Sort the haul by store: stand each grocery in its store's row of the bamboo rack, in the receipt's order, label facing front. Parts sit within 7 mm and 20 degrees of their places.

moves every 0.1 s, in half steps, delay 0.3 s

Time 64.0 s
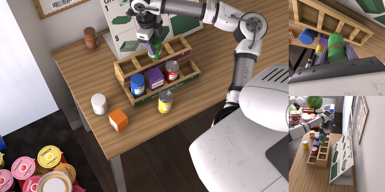C561 R512763451522597488547501588050e584714433

R546496502498538500500
R544498501500540500500
R545498499500540500500
R547498500500538500500
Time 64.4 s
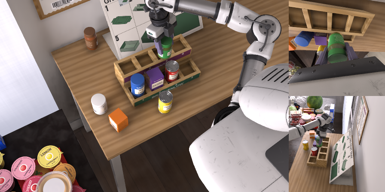C561 R522763451518597481569501572050e594713430

R549498500500538500500
R548500502500540500500
R546500502498540500500
R542508503498538498500e541506476
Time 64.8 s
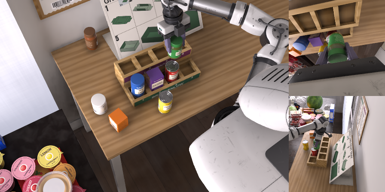C561 R531762451512597478587501550050e604712425

R536518500500538498500e536508478
R528532501500536500500
R522540502500534500500
R514546500500524500500
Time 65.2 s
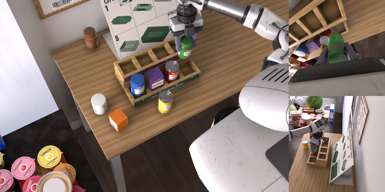C561 R540764451505597475597501524050e613712419

R508550499500514500500
R502552498
R500550500
R498544502
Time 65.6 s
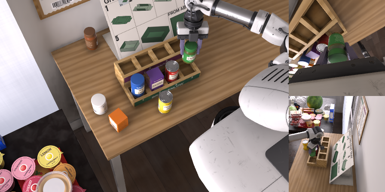C561 R544772451500597474600501503050e619714416

R500538502
R500522500
R500508498
hold
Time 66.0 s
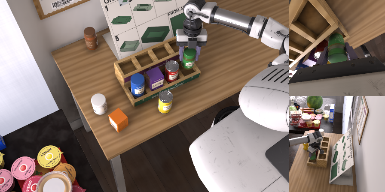C561 R544783451499597474600501502050e620719417

R500500500
hold
hold
hold
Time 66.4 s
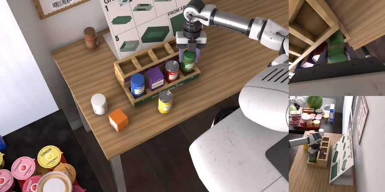C561 R544785451500597474600501502050e620720417

hold
R500500500
R500504500
R502508500
R502510500
R500510500
R498510500
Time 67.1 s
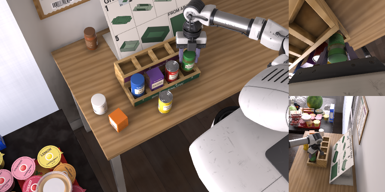C561 R544785451500597474600501502050e620721418

R498510500
R500510500
R500510502
R500510502
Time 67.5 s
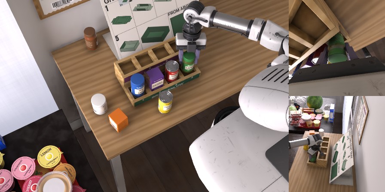C561 R544788451499597474600501502050e620722418

R500510500
R500510500
R500510500
R500510500
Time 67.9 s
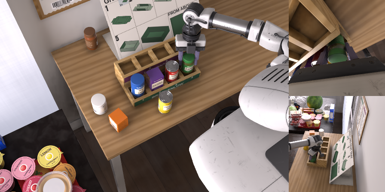C561 R544790452500597474600501502050e620723418

R500510498
R500508500
R500498500
hold
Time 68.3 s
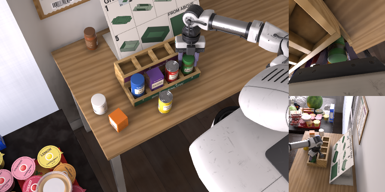C561 R544792451499597474600501502050e620724419

hold
hold
hold
hold
